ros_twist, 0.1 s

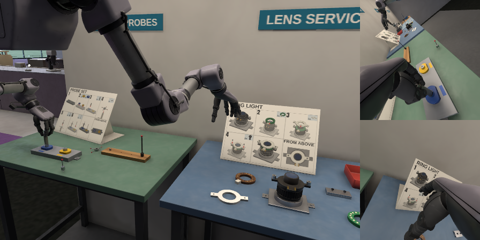R 585 -428 1120, 7 2 -100, 91 -41 5, 96, tips 15 -12 123, 26 105 124, 5 106 125, -16 106 122, -40 102 103. L 388 412 982, 1 0 -100, -13 99 0, 9, tips 16 -34 124, 21 -57 126, 5 -59 125, -12 -42 56, -28 -40 51. Base. Camera -449 -623 1399, 90 34 -28, 36 -93 2

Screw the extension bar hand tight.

right_twist: {linear: {x: 0.000, y: 0.000, z: 0.000}, angular: {x: 0.00, y: 0.00, z: 0.00}}
right_gripper: {position: 0.096}
right_thumb: {thumb_x: 0.000, thumb_y: 0.000, thumb_z: 0.000}
right_index: {index_x: 0.000, index_y: 0.000, index_z: 0.000}
right_middle: {middle_x: 0.000, middle_y: 0.000, middle_z: 0.000}
right_ring: {ring_x: 0.000, ring_y: 0.000, ring_z: 0.000}
right_little: {little_x: 0.000, little_y: 0.000, little_z: 0.000}
left_twist: {linear: {x: -0.006, y: -0.001, z: 0.001}, angular: {x: 0.04, y: 0.02, z: -0.07}}
left_gripper: {position: 0.000}
left_thumb: {thumb_x: -0.009, thumb_y: 0.077, thumb_z: 0.029}
left_index: {index_x: 0.010, index_y: -0.039, index_z: 0.019}
left_middle: {middle_x: 0.000, middle_y: -0.038, middle_z: 0.012}
left_ring: {ring_x: 0.000, ring_y: 0.000, ring_z: 0.000}
left_little: {little_x: 0.000, little_y: 0.000, little_z: 0.000}
cmd_vel: {linear: {x: 0.000, y: 0.000}, angular: {z: 0.00}}
